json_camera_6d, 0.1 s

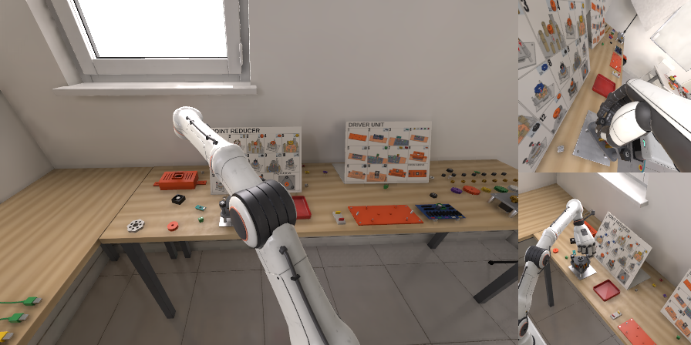R -89 54 766, 0 83 56, 100 6 -7, 14, tips 21 49 176, 34 86 177, 8 84 177, -14 61 80, -31 60 72. Base. Camera 586, 0 -83 -56
{"arm": {"position": [-0.089, 0.054, 0.766], "rotation": [0.092, -0.557, 0.825, 0.996, 0.055, -0.074], "gripper": 0.014, "thumb": [0.021, 0.049, 0.176], "index": [0.034, 0.086, 0.177], "middle": [0.008, 0.084, 0.177], "ring": [-0.014, 0.061, 0.080], "little": [-0.031, 0.060, 0.072]}, "base": [0.000, 0.000, 0.000]}

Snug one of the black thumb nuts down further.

{"arm": {"position": [-0.087, 0.055, 0.767], "rotation": [0.094, -0.555, 0.826, 0.996, 0.056, -0.076], "gripper": 0.015, "thumb": [0.021, 0.048, 0.176], "index": [0.034, 0.087, 0.177], "middle": [0.008, 0.085, 0.177], "ring": [-0.014, 0.062, 0.079], "little": [-0.030, 0.059, 0.073]}, "base": [0.000, 0.000, 0.000]}
